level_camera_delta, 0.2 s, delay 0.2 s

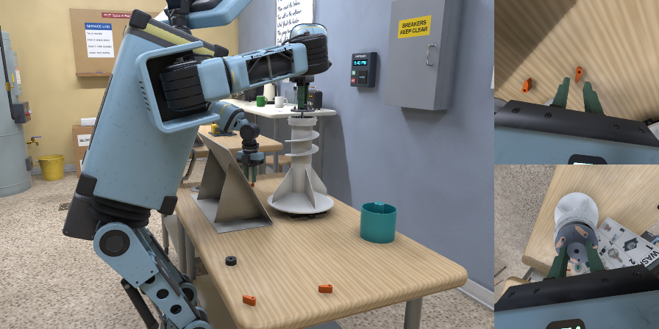R 190 109 1315, 0 100 0, -42 0 -91, 33. L 10 455 1595, 0 100 0, 84 0 -54, 26. Base. Camera 494, 0 24 97, 100 1 0

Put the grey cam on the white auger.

R500504500500500500467 L500500500
